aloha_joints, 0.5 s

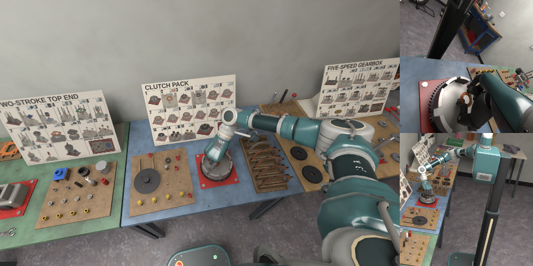R joints 61 45 -90 81 112 -73 -110, 443 -149 861, 2 5 -100, -70 71 2, 17, tips 17 24 107, 17 68 108, 6 45 64, -10 42 58, -22 41 52. Torso joints 812. Base. Head -11 53. Camera 127 -18 1525, 59 -11 -80, -19 -98 0
[1.063, 0.784, -1.571, 1.408, 1.959, -1.266, -1.927, 0.18, 0.017, 0.024, 0.107, 0.017, 0.068, 0.108, 0.006, 0.045, 0.064, -0.010, 0.042, 0.058, -0.022, 0.041, 0.052, 0.812, 0.000, 0.000, 0.000, -0.192, 0.924]

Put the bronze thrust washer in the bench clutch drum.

[1.049, 0.785, -1.566, 1.391, 1.956, -1.255, -1.957, 0.02, 0.017, 0.027, 0.105, 0.018, 0.063, 0.106, 0.006, 0.045, 0.064, -0.010, 0.042, 0.058, -0.021, 0.041, 0.052, 0.812, 0.000, 0.000, 0.000, -0.193, 0.924]
